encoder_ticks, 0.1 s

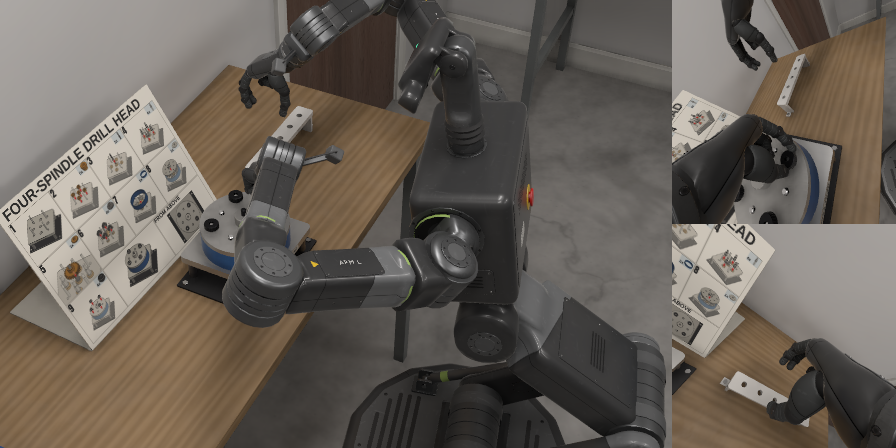R joints 126 51 -91 122 -103 94 -97, 471 -199 182, 0 1 -100, 97 -25 0, 59, tips 15 10 124, 24 84 125, 6 84 125, -10 40 66, -22 39 60. L joints 128 42 -101 127 93 -51 32, 388 32 131, 0 0 -100, -53 85 0, 3, tips 2 -33 125, 29 -58 126, 7 -45 69, -10 -42 62, -22 -40 56. Torso joints 180. Camera -45 1357 1391, 17 -71 -68, -97 -23 0
3476,2634,1018,3434,881,3115,943,59,15,10,124,24,84,125,6,84,125,-10,40,66,-22,39,60,3509,2521,893,3499,3103,1471,2415,3,2,-33,125,29,-58,126,7,-45,69,-10,-42,62,-22,-40,56,180

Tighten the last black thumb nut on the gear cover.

3476,2634,1018,3434,881,3116,943,59,15,9,124,24,83,125,6,83,125,-10,40,66,-22,39,60,3508,2521,893,3498,3102,1472,2414,6,-3,-32,125,32,-61,126,7,-45,69,-10,-42,62,-22,-40,57,180
